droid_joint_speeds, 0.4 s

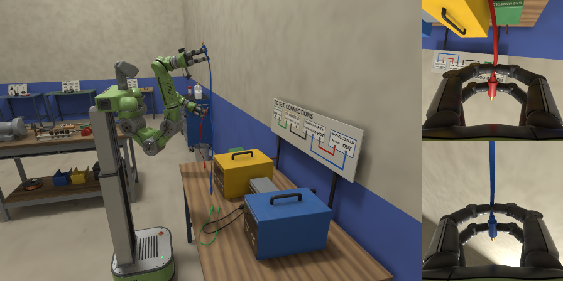R joints 31 48 75 69 145 109 57, 480 -435 880, 84 -50 21, 50 86 3, 0, tips 19 -9 131, 18 7 133, -18 12 130, -18 -14 130. L joints -16 -5 72 95 46 -129 -36, 561 64 469, 84 -23 -50, 20 97 -11, 0, tips 18 10 131, 18 -5 131, -18 -13 129, -18 13 130. Torso joints 746. Base. Camera 244 -1541 877, 20 92 -35, 97 -22 -2

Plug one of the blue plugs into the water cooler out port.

[-0.01, 0.00, 0.00, 0.00, 0.00, -0.01, 0.00, 1.00, 0.000, 0.000, 0.000, 0.000, 0.000, 0.000, 0.000, 0.000, 0.000, 0.000, 0.000, 0.000, -0.13, -0.77, 0.33, 0.31, 0.24, -0.37, 0.40, 1.00, 0.000, 0.000, 0.000, 0.000, 0.000, 0.000, 0.000, 0.000, 0.000, 0.000, 0.000, 0.000, 0.000, 0.000, 0.000, 0.000]
